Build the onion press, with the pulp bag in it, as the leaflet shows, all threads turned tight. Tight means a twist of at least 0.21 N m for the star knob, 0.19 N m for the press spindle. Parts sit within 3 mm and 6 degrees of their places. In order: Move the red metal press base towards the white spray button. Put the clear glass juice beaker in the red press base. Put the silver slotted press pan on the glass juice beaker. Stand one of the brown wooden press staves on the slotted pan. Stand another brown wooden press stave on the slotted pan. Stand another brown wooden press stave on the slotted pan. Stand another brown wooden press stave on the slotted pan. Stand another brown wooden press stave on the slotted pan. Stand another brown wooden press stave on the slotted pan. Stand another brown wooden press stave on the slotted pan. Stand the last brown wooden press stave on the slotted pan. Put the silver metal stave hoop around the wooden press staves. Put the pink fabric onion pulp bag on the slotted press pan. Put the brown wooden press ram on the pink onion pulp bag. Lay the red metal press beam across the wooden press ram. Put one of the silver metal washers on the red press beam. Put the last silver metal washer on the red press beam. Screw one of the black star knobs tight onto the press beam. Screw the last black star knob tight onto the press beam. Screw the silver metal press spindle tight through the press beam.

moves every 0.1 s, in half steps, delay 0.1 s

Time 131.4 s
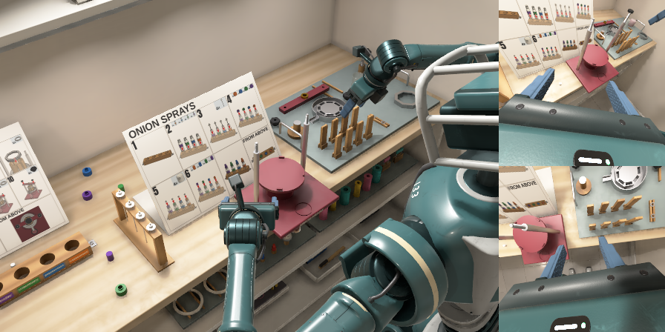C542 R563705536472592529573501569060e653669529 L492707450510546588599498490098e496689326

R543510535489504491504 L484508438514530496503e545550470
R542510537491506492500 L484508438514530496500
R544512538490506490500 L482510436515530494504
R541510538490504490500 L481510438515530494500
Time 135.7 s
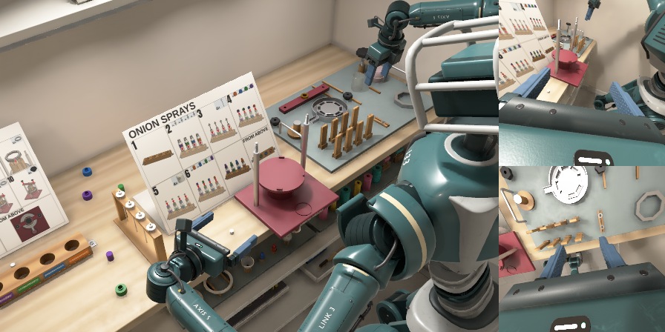C542 R587710584488598513578501562061e661642549 L484712445558520579581500441108e507702353

L500500500 B537465500
B534468500
B531472500
B526477499
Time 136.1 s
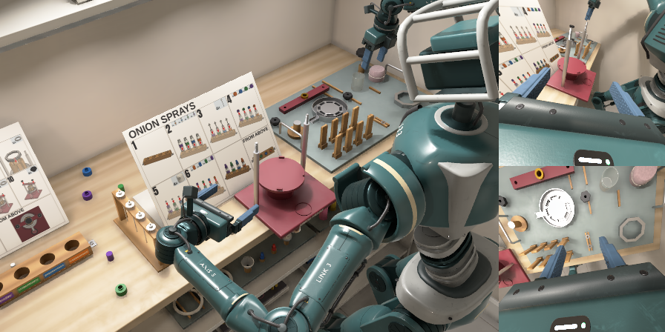C542 R588710605488598513578501562061e662642569 L485712466558521579581500441108e508702373

B519482499
B512488500
B506495501
hold
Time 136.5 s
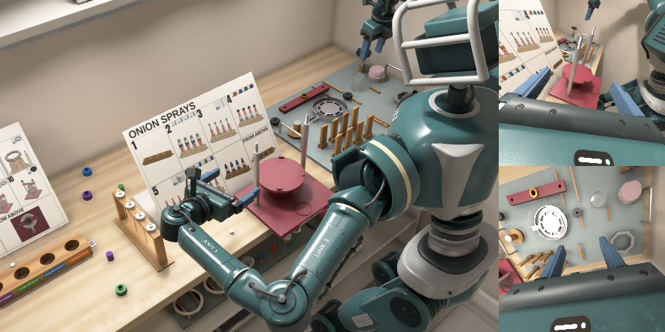C542 R589710616488599513578501562061e662642577 L486712477558521579581500441108e509702381

hold
hold
hold
hold
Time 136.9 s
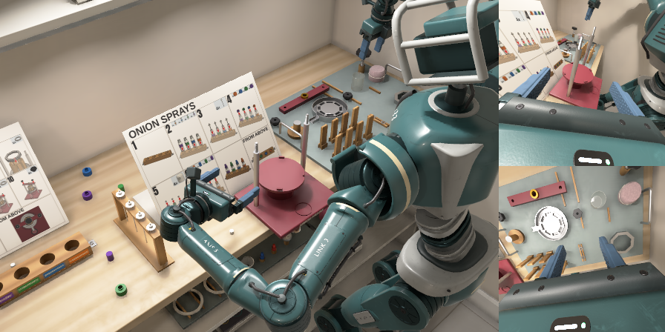C542 R589710615488598513578501562061e662642577 L485712476558520579581500441108e508702381

hold
hold
E500513
E500535
E500555
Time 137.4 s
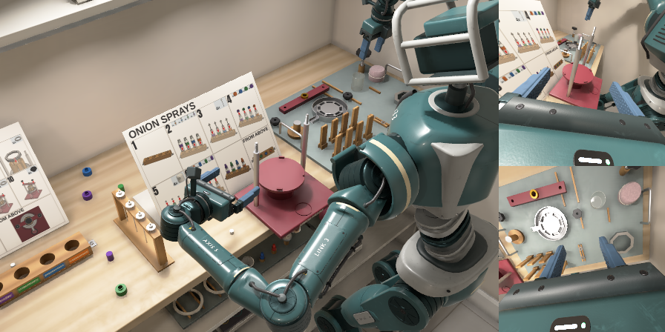C542 R589710615488598513578501562061e662642577 L486712476558520579581500441108e508702381

E500556
E500539
hold
hold
